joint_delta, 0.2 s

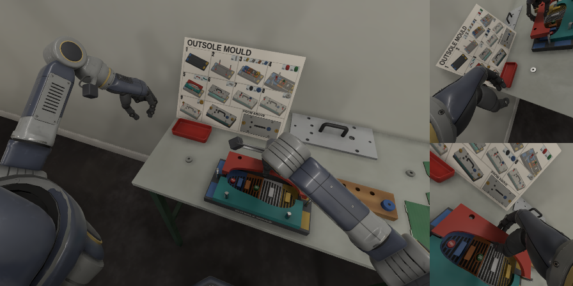R joints 14 49 -70 99 15 -95 62, 486 1 80, -1 0 -100, 100 1 -1, 30, tips 14 24 124, 23 69 125, 6 69 126, -10 43 56, -22 42 51. L joints 71 64 -54 79 83 -92 -47, 486 402 163, 0 0 -100, -71 71 0, 24, tips 15 -27 125, 23 -66 125, 7 -66 125, -10 -40 66, -21 -39 59. Torso joints 571. Base. Camera 107 28 607, 60 22 -77, 34 -94 0

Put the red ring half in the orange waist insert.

R500498499499498502500485t501520494i499490497m499490496r500499500l500500500 L500500500501500500500501t500501500m500500500r500500500l500500499 B500500500
